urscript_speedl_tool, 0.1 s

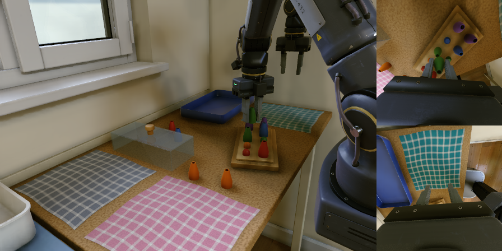R 374 206 1017, 0 100 0, 82 0 -57, 45. L 178 290 767, 0 100 0, 94 0 33, 27. Base. Camera 397, -2 37 93, 100 4 0

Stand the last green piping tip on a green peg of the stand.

speedl(in_tool([0.000, 0.000, 0.000, 0.00, 0.00, 0.00]), a=5) # right
rq_move(152) # right
speedl(in_tool([-0.062, 0.093, 0.043, 0.03, 0.01, -0.55]), a=5) # left
rq_move(200) # left
set_base([0.000, 0.000, 0.00])
